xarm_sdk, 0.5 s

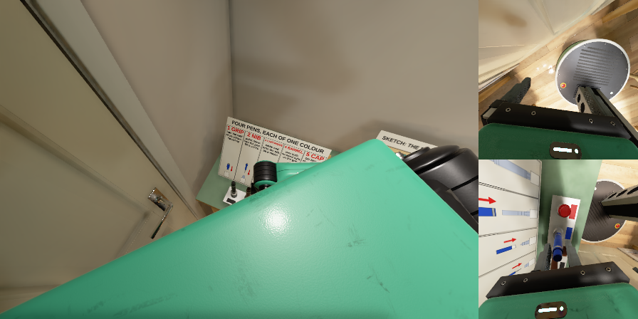R 299 -225 924, -4 -6 -100, -87 50 0, 29. L 130 289 706, 0 0 -100, 0 -100 0, 110. Base. Head -26 60. Camera 112 -29 1674, 45 -22 -87, -43 -90 0
right.set_servo_cartesian([299.4, -224.7, 923.9, 179.9, -4.2, -120.0])
right.set_gripper_position(227)
left.set_servo_cartesian([130.3, 289.2, 705.9, 180.0, -0.1, 0.0])
left.set_gripper_position(850)
base.move(0.0, 0.0, 0.0)
head.move(-25.8, 60.2)

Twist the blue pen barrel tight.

right.set_servo_cartesian([296.5, -227.7, 921.7, 180.2, 0.5, -108.6])
left.set_servo_cartesian([130.3, 289.1, 706.0, 180.0, -0.1, 0.0])
base.move(-0.2, 0.0, 0.0)
